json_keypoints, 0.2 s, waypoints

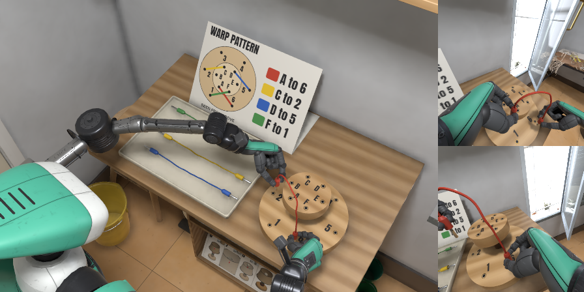R 589 -310 110, 31 70 -65, 92 -40 1, 2, tips 15 35 124, 16 59 125, 7 45 63, -10 43 56, -22 42 51. L 632 -195 220, -17 -62 -77, -97 24 2, 2, tips 15 -34 124, 16 -58 125, 7 -45 63, -10 -43 56, -22 -42 51. Base. Camera 60 -647 1356, 38 45 -80, 72 -69 -5
{"right": {"points": [551.5, -393.1, 187.9, 578.9, -305.2, 110.1, 599.2, -314.0, 110.4], "thumb": [15.2, 35.2, 124.1], "index": [15.8, 59.5, 125.2], "middle": [6.6, 45.1, 62.8], "ring": [-9.9, 42.9, 55.8], "little": [-21.8, 42.0, 50.5]}, "left": {"points": [651.8, -120.2, 311.9, 620.8, -192.0, 220.2, 642.3, -197.4, 219.8], "thumb": [15.3, -34.3, 123.5], "index": [15.8, -57.9, 125.3], "middle": [6.6, -45.0, 62.7], "ring": [-10.0, -43.0, 55.9], "little": [-21.9, -41.7, 51.0]}, "base": [0.0, 0.0, 0.000]}

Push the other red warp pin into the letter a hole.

{"right": {"points": [558.6, -401.7, 177.0, 587.8, -314.1, 99.7, 606.2, -322.4, 99.9], "thumb": [16.1, 47.1, 120.2], "index": [17.7, 47.3, 121.1], "middle": [6.6, 45.2, 62.8], "ring": [-10.1, 43.1, 55.8], "little": [-21.4, 42.1, 50.4]}, "left": {"points": [662.4, -139.9, 304.9, 632.7, -214.0, 214.8, 652.0, -219.0, 214.7], "thumb": [18.3, -60.2, 112.5], "index": [20.8, -32.0, 113.2], "ring": [-10.2, -43.3, 55.8], "little": [-21.6, -41.7, 51.0]}}
